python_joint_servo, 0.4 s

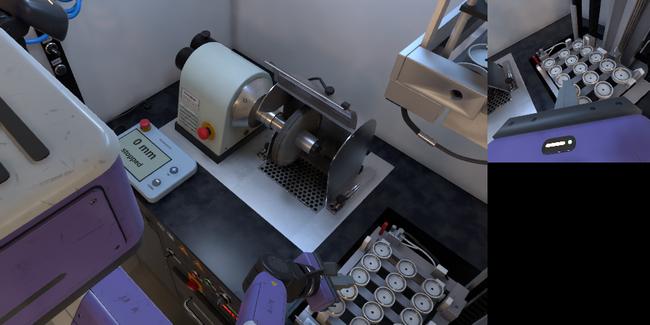R joints 95 97 -131 124 3 -46 107, 727 -360 117, 69 -35 -63, -45 -89 0, 0. Torso joints 556. Camera 306 -436 982, 45 44 -78, 71 -71 1
arm.servo_j([1.654, 1.695, -2.279, 2.168, 0.048, -0.809, 1.875])
arm.gripper.move(0.000)
torso.move(0.556)

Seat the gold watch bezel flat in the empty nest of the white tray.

arm.servo_j([1.683, 1.806, -2.248, 2.266, 0.182, -0.795, 1.842])
arm.gripper.move(0.040)
torso.move(0.555)
